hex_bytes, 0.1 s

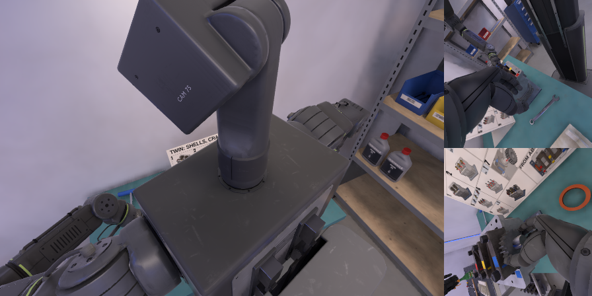R 56 803 492, -91 -1 -41, -24 82 52, 55, tips 13 8 105, 17 75 105, 4 76 105, -10 69 103, -23 70 91. L -237 713 326, 2 100 0, -99 2 -15, 27, tips 13 -19 105, 18 -59 105, 3 -59 106, -10 -59 102, -24 -61 92. Base. Camera 976, -3 72 70, 100 4 0

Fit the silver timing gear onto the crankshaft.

80580580B80080080081C800800800800800800800800800800800800800800800800800800800800800AA8800800800800800800800800800800800800800800800800800800
